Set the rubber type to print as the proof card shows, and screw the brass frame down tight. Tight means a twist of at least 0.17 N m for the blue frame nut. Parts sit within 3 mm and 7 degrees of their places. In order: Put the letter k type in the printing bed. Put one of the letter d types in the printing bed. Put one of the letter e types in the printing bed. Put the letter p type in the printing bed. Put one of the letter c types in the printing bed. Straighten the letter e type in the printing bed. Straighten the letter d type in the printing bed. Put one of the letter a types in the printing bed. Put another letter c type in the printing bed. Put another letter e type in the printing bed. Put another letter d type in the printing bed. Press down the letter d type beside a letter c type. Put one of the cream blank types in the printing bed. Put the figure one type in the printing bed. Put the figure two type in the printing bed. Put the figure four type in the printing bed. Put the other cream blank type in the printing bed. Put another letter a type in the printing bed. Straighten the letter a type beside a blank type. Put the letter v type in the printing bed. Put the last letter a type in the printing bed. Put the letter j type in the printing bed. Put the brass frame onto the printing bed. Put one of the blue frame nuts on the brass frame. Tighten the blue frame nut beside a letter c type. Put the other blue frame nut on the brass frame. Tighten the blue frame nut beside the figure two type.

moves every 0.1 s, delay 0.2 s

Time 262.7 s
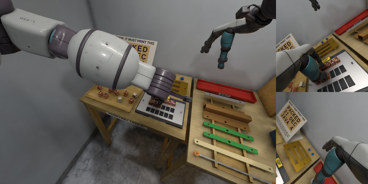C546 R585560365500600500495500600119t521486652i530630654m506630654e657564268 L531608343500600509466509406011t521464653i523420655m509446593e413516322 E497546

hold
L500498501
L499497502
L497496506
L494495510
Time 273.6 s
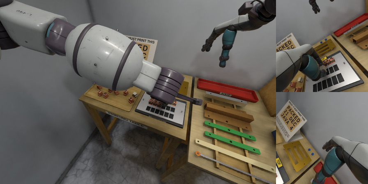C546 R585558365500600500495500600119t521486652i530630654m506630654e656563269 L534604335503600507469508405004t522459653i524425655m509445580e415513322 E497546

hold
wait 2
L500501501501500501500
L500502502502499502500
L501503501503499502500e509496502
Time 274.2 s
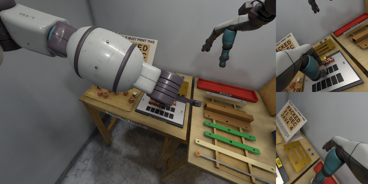C546 R585558365500600500495500600119t521486652i530630654m506630654e656563269 L534605335503600508469508405004t522459653i524425655m509445580e415514322 E497546

L501503501
L501504501
L500506501
L499506501
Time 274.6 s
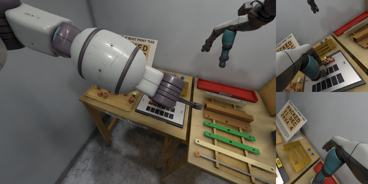C546 R585559365500600500495500600119t521486652i530630654m506630654e656564269 L534606336501599511469511405004t522459653i524425655m509445580e418514323 E497546

L499506501
L500506500
L500505499
L500505500
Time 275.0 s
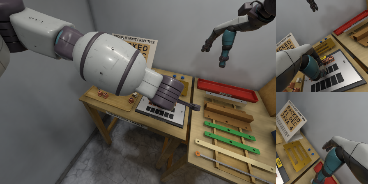C546 R585559365500600500495500600119t521486652i530630654m506630654e657564269 L534609336501599511470511405004t522459653i524425655m509445580e418516323 E497546

L500505500
L500504500
L500503500
L500500500
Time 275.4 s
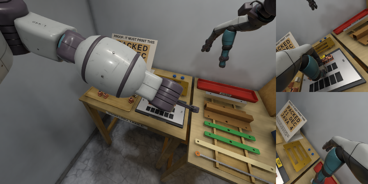C546 R585559365500600500495500600119t521486652i530630654m506630654e656564269 L534611336501599511470511405004t522458653i524424655m509445580e419518324 E497546

hold
hold
hold
hold
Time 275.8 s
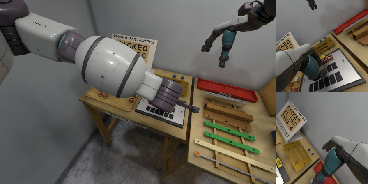C546 R585559365500600500495500600119t521486652i530630654m506630654e656564269 L534611336501599511470511405004t522458653i524424655m509445580e419518324 E497546

hold
hold
L499500500500502499500
L499500499499502498500
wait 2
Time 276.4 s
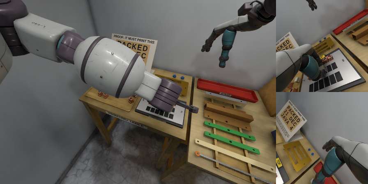C546 R585559365500600500495500600119t521486652i530630654m506630654e656564269 L534611336502599511468511406004t522458653i524424655m509445580e418518324 E497546

L500502500
hold
L500502500
L500500500
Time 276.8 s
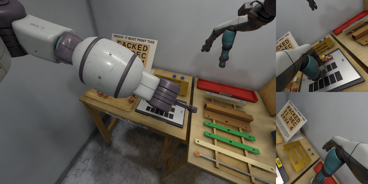C546 R585559365500600500495500600119t521486652i530630654m506630654e656564269 L534611336503599510468511406004t522458653i524425654m509445580e416519324 E497546

hold
hold
hold
hold
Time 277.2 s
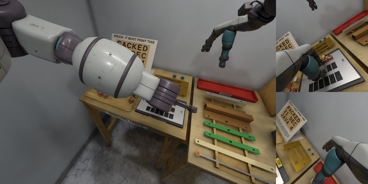C546 R585559365500600500495500600119t521486652i530630654m506630654e656564269 L534611336503599510468510406004t522459653i524425654m509445580e416519323 E497546

hold
hold
L501500500
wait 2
L500501501
hold
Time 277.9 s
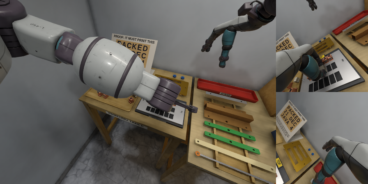C546 R585559365500600500495500600119t521486652i530630654m506630654e657564269 L534611336503599510468510406004t522459653i524425654m509445580e417519324 E497546

L500502500
L500502500
L500502500
L500501501
